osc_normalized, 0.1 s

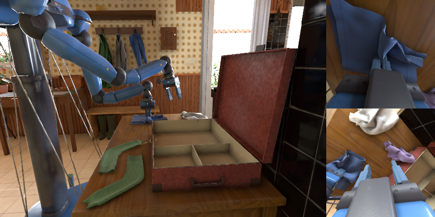R 634 134 178, 26 0 -97, 74 -64 20, 60. L 459 233 18, 0 0 -100, 100 1 0, 8. Base. Camera 503 -972 388, 5 97 -24, 100 -6 -2

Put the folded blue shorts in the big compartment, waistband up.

[0.000, 0.000, 0.000, 0.000, 0.000, 0.000, -0.29, -0.001, 0.000, -0.005, 0.000, 0.000, 0.000, 0.86, 0.000, 0.000, 0.000]
